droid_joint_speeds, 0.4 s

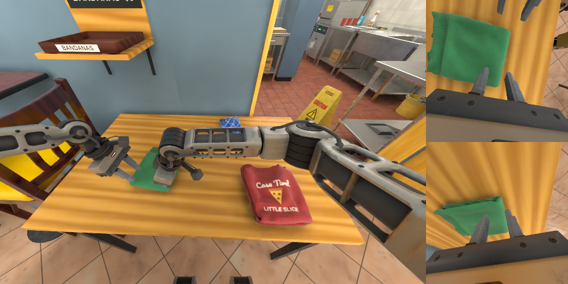R joints 71 -1 -92 87 -116 69 10, 379 158 92, 12 32 -94, -98 17 -6, 34. L joints 93 69 -116 105 -75 56 -73, 400 281 92, 1 -35 -94, -99 15 -7, 34. Torso joints 450. Base. Head 0 45. Camera 121 0 526, 71 0 -71, 0 -100 0

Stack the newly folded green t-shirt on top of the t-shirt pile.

[-0.09, -0.22, -0.06, -0.31, -0.05, -0.09, -0.06, 0.69, -0.13, 0.04, 0.00, -0.19, 0.07, -0.06, -0.28, 0.69, 0.000, 0.000, 0.000, 0.000, 0.00, 0.00]
